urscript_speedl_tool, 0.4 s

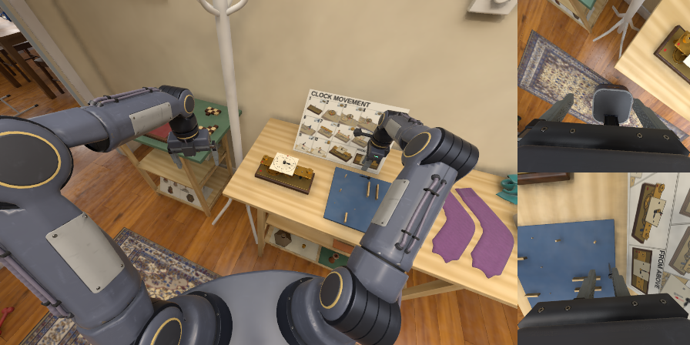R 454 635 545, 0 100 0, 38 1 93, 28. L -201 486 426, 0 100 0, 99 0 11, 110. Base. Camera 736, 0 78 62, 100 0 0

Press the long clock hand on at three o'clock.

speedl(in_tool([-0.108, 0.034, 0.107, 0.00, 0.01, -0.09]), a=5) # right
rq_move(189) # right
speedl(in_tool([0.000, 0.000, 0.000, 0.00, 0.00, 0.00]), a=5) # left
rq_move(0) # left
set_base([0.000, 0.000, 0.000])
